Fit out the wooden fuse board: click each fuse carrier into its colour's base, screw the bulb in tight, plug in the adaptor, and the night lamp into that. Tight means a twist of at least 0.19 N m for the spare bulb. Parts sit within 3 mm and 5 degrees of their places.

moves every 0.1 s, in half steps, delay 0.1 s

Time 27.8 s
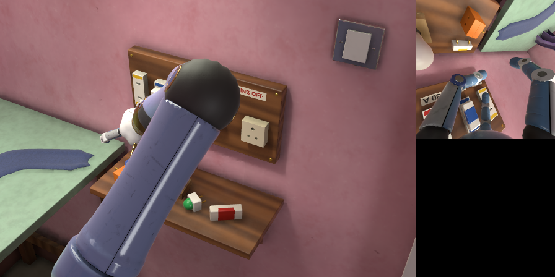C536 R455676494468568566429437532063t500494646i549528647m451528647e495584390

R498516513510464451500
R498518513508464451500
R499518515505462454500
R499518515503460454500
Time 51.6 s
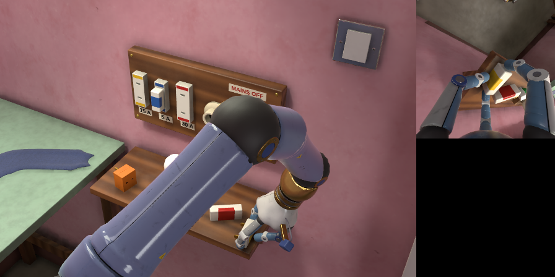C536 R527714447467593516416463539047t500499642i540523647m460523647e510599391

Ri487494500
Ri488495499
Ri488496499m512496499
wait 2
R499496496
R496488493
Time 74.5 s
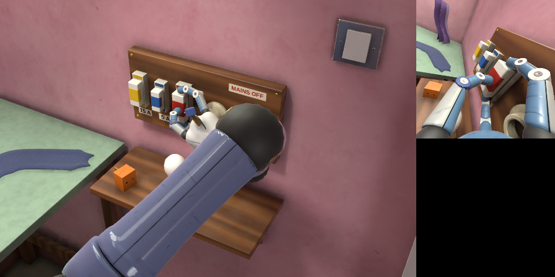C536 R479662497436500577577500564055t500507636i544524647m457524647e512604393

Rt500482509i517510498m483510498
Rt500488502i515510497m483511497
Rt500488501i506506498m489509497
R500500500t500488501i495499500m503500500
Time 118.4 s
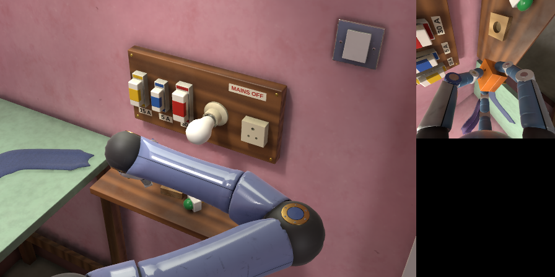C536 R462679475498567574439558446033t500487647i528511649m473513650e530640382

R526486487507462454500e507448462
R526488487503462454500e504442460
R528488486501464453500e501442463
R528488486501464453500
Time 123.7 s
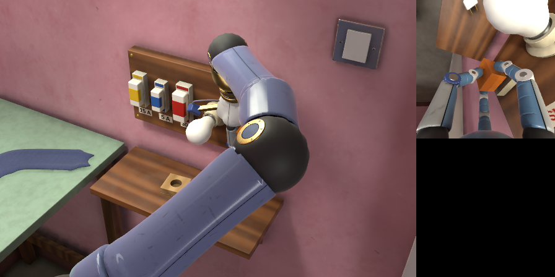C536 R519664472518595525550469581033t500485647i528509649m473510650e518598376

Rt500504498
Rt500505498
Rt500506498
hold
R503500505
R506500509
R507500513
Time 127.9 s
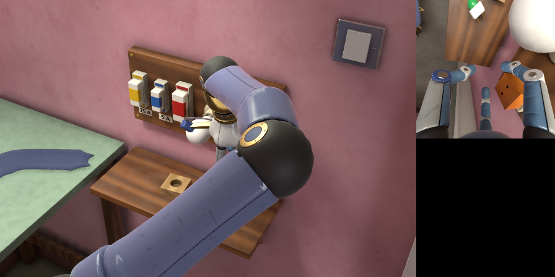C536 R515673466517596524560471575056t500471646i534520647m466520647e518597373

R433582481499550516500e499516533
R422572498499546516500
R417558513500532510500
R419546525499514504500
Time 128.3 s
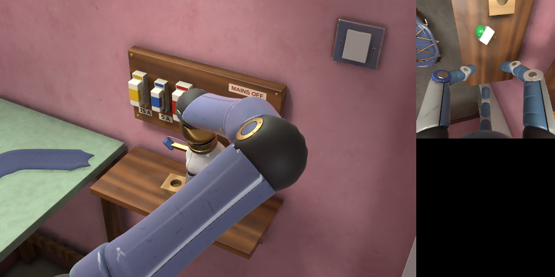C536 R499692462513597518586480547056t500471646i534520647m466520647e518599379

R436536536498504502500
R457530539
R480522533
R495514524
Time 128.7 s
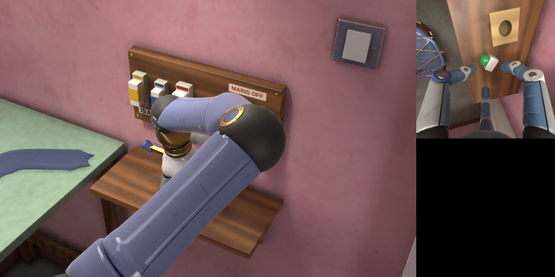C536 R487700469513598517588481544056t500471646i534520647m466520647e513603392

R501506514
R501504506
hold
R500500500
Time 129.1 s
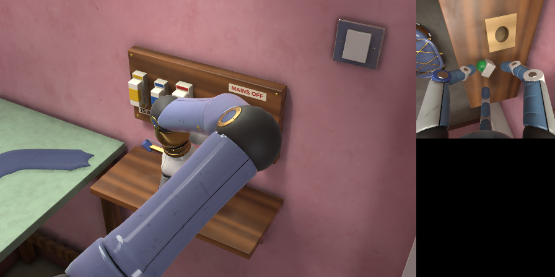C536 R487701472513598517588481544056t500471646i534520647m466520647e512606395

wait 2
R500508498
R500520498
R498532498
R498536500502500500500
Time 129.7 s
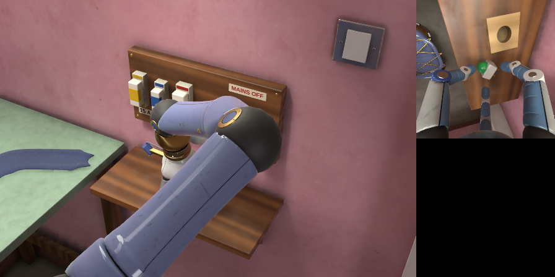C536 R487704472513598517588481544056t500471646i534520647m466520647e512607396

R500532500
R502526500
R502518502
R502510502
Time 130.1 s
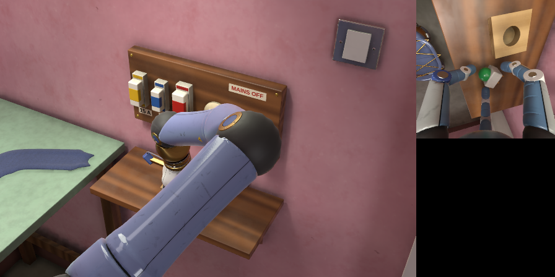C536 R486711472513598518588481544056t500471646i534520647m466520647e513610398

R500504500
hold
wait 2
Rt500504500i490494501m509495501
Ri491495501
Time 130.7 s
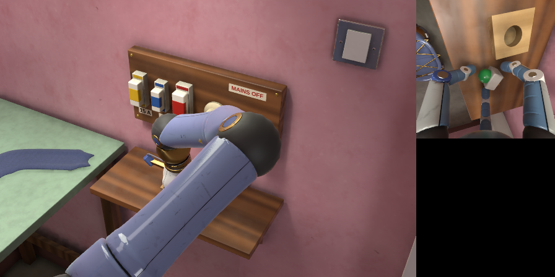C536 R487712472513598518588481543055t500471646i534520647m466520647e513611398

Ri491494501m509495501
Ri489494499m510494499
Ri489494498m511493498
Ri488494497m511494498
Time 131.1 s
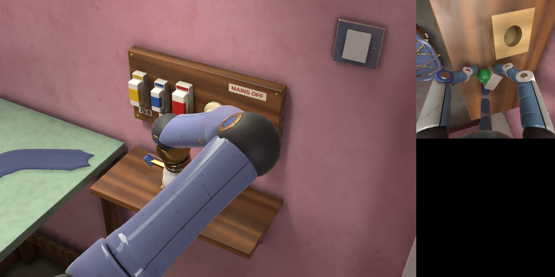C536 R487712472513598518588481543038t500475646i524513649m475513648e513611398

Ri487495497m513495498
hold
Rm513497497
Rt500501500
Rt500502500i487497496
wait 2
R498496498
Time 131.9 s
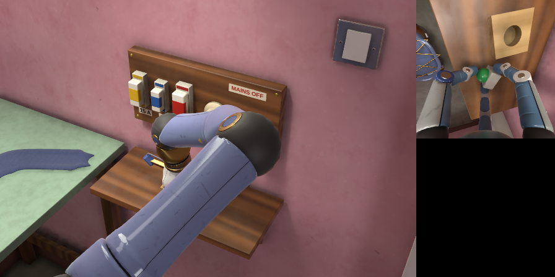C536 R487711472513598518588480543036t500475647i524510649m476511650e513610398

R497486495e503496493
R494474489e503488487
R493466485
R493466487
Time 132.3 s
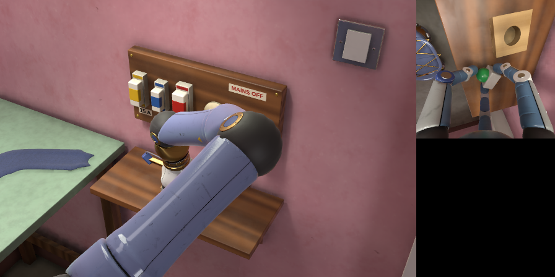C536 R486709471513598518588481543035t500475647i524510649m476511650e513609397

R494472491
R496480493
R499488494
R500494498
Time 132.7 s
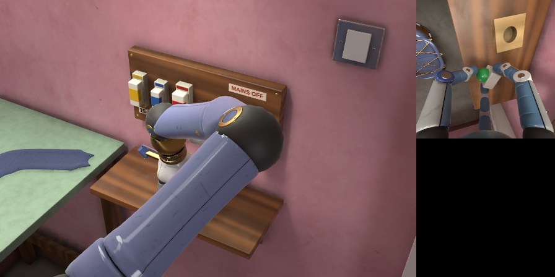C536 R485703468513598518588480543035t500475647i524510649m476511650e513605394

hold
hold
R498486492
R496472482500498500500
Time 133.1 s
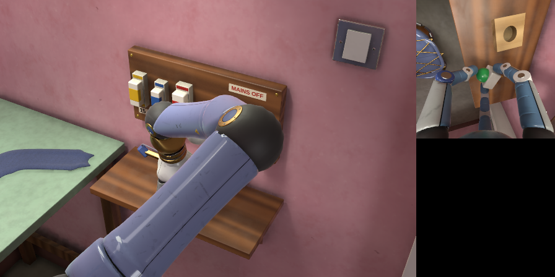C536 R484702468513598518588481543035t500475647i524510649m476511650e513604393

R499454465500490500500
R504444450498478500500
R516430438498466498500
R527422433498458498500e524470397
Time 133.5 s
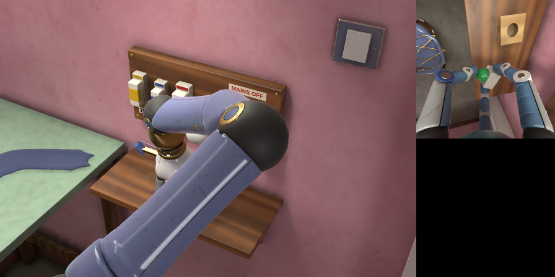C536 R484695463512598519586480548035t500475647i524510649m476511650e513598385

R539422441498454498500
R550428457498456500500
R562434483498460500500
R573440506498466498500
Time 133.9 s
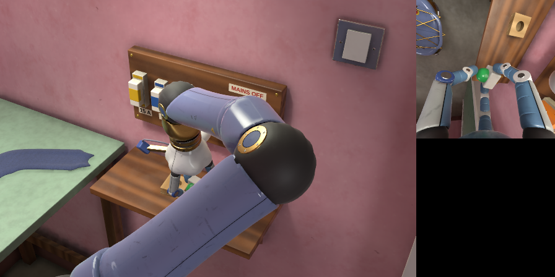C536 R492677449506597521564480574035t500475647i524510649m476511650e518593364

R575454529498480498500
R568466545
R555480550500498500500
R542488545
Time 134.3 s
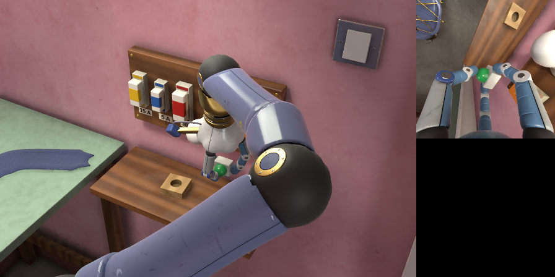C536 R507667454503598521552480583035t500475647i524510649m476511650e522598362

R530494535
R517496523
R509498513
hold
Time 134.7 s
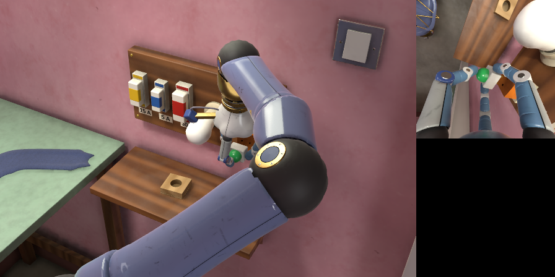C536 R514666461503598521551481584035t500475647i524510649m476511650e522600368

R500500502
hold
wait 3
R500496502
R499494506
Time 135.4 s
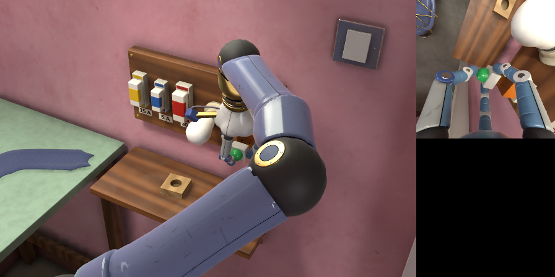C536 R514666462503598521551480583035t500475647i524510649m476511650e522601369

R502496508
R504498507
R503500505
R503502505
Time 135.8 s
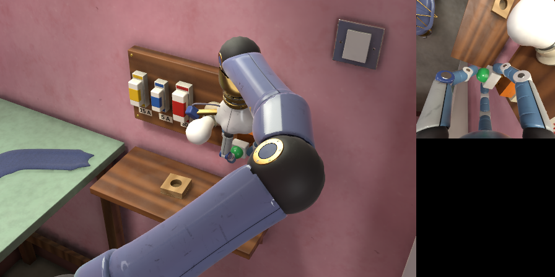C536 R514665464503598521551480583035t500475647i524510649m476511650e522601370

R506502507
R506500509
R504498509
R504498507
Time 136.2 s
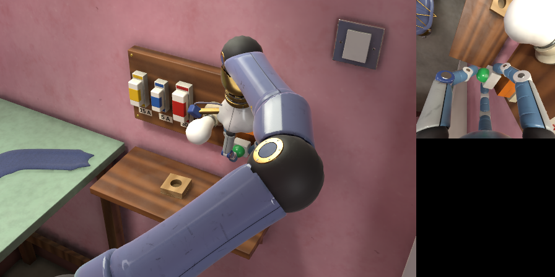C536 R515665465503598521551480584035t500475647i524510649m476511650e522602371

hold
R500498502
hold
hold
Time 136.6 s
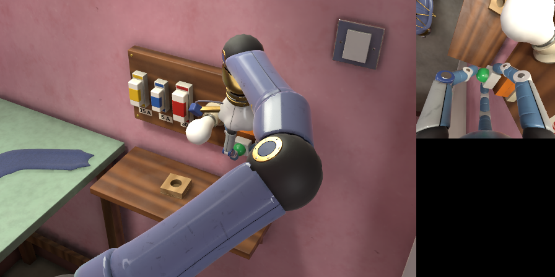C536 R516665466503598521551480583035t500475647i523510649m476511650e522602372

R503498504
R504498507
R506498511t500500499
R507498513
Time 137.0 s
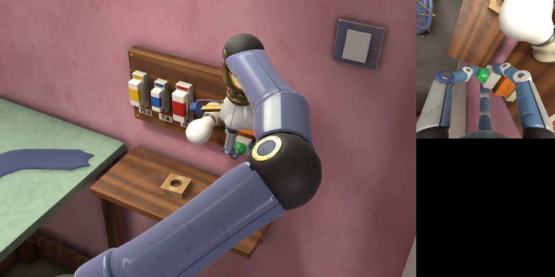C536 R516665467503598521551480584035t500475647i523510649m476511650e521602373

R507498513t500501498
R506498511t500505498i488500497m513500497
Rt500509497i488503497m513503497
Rt500513496
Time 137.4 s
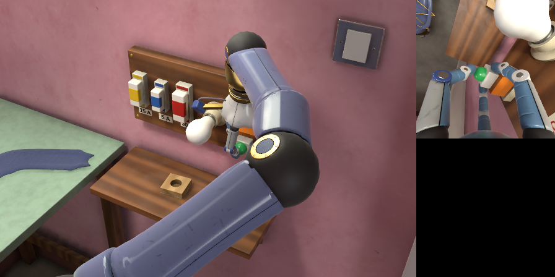C536 R517665468503598521551481584036t500471647i523506649m476507649e521603375

R501498504
R500498500
R497498496
R497496495
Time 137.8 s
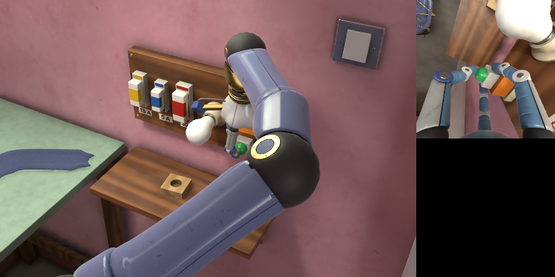C536 R517665468503598521551480584035t500474647i523509649m476509650e521603375

R497496495
R497496496
hold
hold
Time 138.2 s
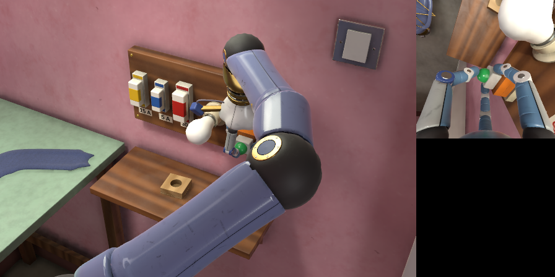C536 R516665467503598521551480583034t500478645i523512650m476513650e521602373

R500498498t500489500i508504500m494504500
Rt500486500i510506500m489506500
Rt500486500i510506500m489506500
Rt500494500i507504499m493504499
R500500500t500500501i501501498m500501498
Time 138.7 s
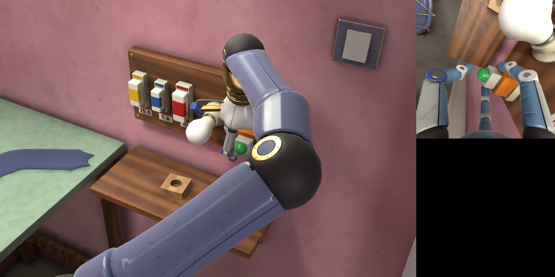C536 R516665467503598522551480583058t500465645i532517650m466518650e521602373

Ri498500498m503499497
Ri498500498
hold
Rm501500499
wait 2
R494500489t500494501i504502500m496503500
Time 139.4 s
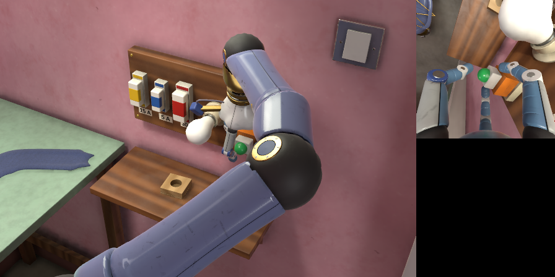C536 R516665467503598521551480583054t500466646i531518647m469517647e521602373

R487500476t500488500i509505500m491506500
R477496458t500484500i513508500m486508500
R468492445t500482500i515509500m484509500
R462486436t500482500i516509500m484509500
